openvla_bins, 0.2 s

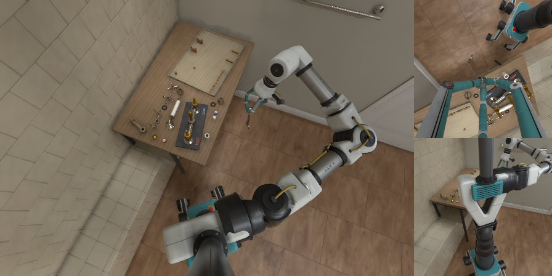R 198 -134 909, -20 38 90, -96 11 -25, 0, tips 0 -4 199, 4 3 200, -4 3 200. Base. Camera 1821, 0 -36 -93

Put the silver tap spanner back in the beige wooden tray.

128 124 116 126 128 130 21 128 128 128 128 128 128 128 128 128 128 128 128
